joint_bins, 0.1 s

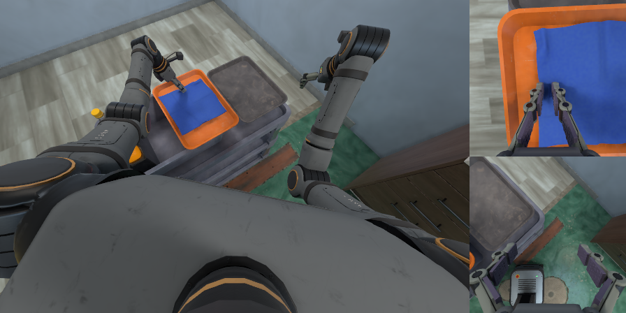R joints 28 -9 108 -13 -110 -5, 583 -192 1102, 44 -5 -90, -1 -100 5, 106. L joints 45 24 43 33 -82 -64, 642 392 926, 21 -22 -95, -72 -70 0, 15. Torso joints 819. Camera 109 12 1526, 35 7 -93, 20 -98 0

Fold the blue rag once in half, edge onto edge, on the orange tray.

128 128 128 128 128 128 255 128 128 128 129 128 128 37 128
